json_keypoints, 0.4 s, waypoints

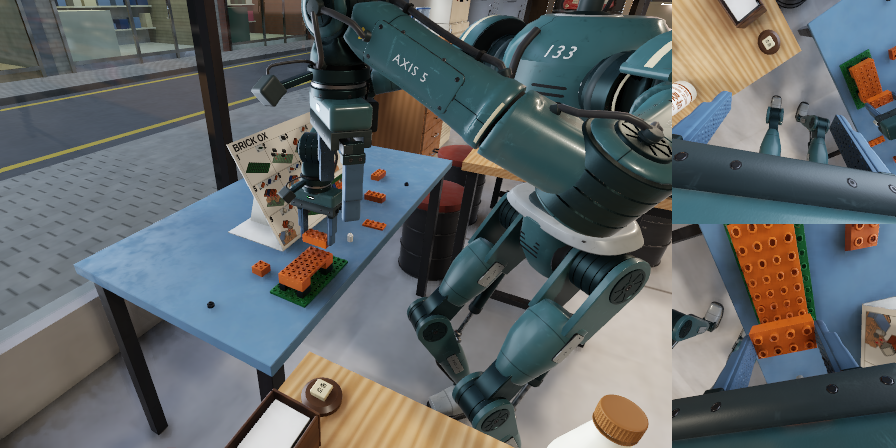R 477 -135 102, 0 0 -100, 70 -71 0, 63. L 512 169 359, 0 0 -100, 0 -100 0, 110. Base. Camera 633 614 575, -22 -84 -50, -97 26 0
{"right": {"points": [476.2, -135.5, 221.7, 447.6, -106.0, 101.7, 505.5, -164.8, 101.8]}, "left": {"points": [511.8, 168.7, 479.4, 511.8, 103.7, 359.4, 511.8, 233.7, 359.4]}, "base": [0.0, 0.0, 0.000]}

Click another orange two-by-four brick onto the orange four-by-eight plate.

{"right": {"points": [474.5, -136.8, 202.4, 449.2, -111.1, 82.4, 500.3, -162.6, 82.5]}, "left": {"points": [512.1, 168.9, 479.1, 512.1, 103.9, 359.1, 512.1, 233.9, 359.1]}}
